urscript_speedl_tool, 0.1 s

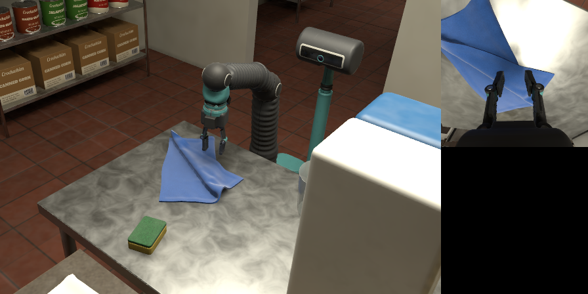R 10 800 1187, -1 100 -1, 94 0 -33, 40. Camera 1769, 2 56 83, 100 -4 0

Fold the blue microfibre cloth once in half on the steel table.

speedl(in_tool([-0.055, 0.078, 0.015, 0.01, 0.01, -0.69]), a=5)
rq_move(149)
